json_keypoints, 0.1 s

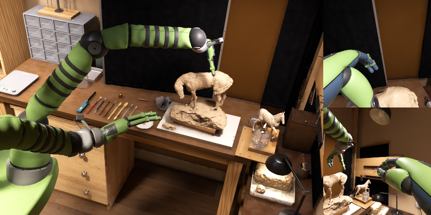R 473 281 1104, 34 76 -56, 73 16 66, 23, tips 31 103 118, 25 139 133, 5 144 139. L 645 750 1167, 31 28 -91, 28 -94 -19, 116, tips 15 25 142, 23 -107 143, 6 -107 144. Camera 814 -600 1895, -22 78 -59, 95 31 5
{"right": {"points": [432.4, 190.5, 1171.4, 456.9, 278.0, 1090.1, 488.7, 285.0, 1118.8], "thumb": [31.0, 103.0, 118.0], "index": [24.9, 138.8, 132.6], "middle": [5.3, 144.2, 138.9]}, "left": {"points": [607.1, 716.2, 1276.4, 663.5, 685.6, 1154.3, 625.8, 813.7, 1180.6], "thumb": [15.1, 24.5, 142.1], "index": [22.9, -106.5, 143.3], "middle": [6.1, -106.7, 143.9]}}

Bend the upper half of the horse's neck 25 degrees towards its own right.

{"right": {"points": [436.1, 251.4, 1144.1, 460.4, 334.5, 1058.2, 488.4, 346.8, 1089.1], "thumb": [31.0, 102.4, 117.6], "index": [25.0, 138.9, 132.5], "middle": [5.3, 143.9, 138.5]}, "left": {"points": [608.5, 717.6, 1270.7, 664.8, 687.2, 1148.6, 627.1, 814.8, 1174.8], "thumb": [15.2, 24.8, 142.7], "index": [22.9, -106.6, 143.3], "middle": [6.1, -106.4, 143.9]}}
